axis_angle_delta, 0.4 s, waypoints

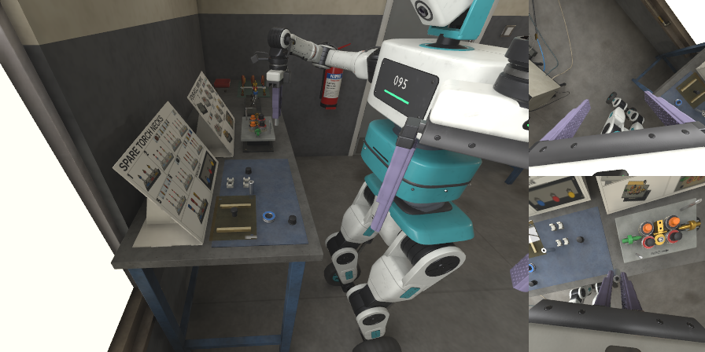R 367 -360 191, -1 1 -100, -43 -90 0, 17. L 306 378 323, 0 0 -100, 76 -65 0, 128. Base. Camera 532 523 542, -11 -80 -59, -99 13 1

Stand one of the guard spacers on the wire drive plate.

right position: 1.3 -6.9 0.9; rotation: -0.04 -0.04 1.00 10.6; gripper: 1.2
left position: 0.0 0.0 0.0; rotation: 0.61 -0.18 -0.77 0.1
base: 0.0 0.0 0.0
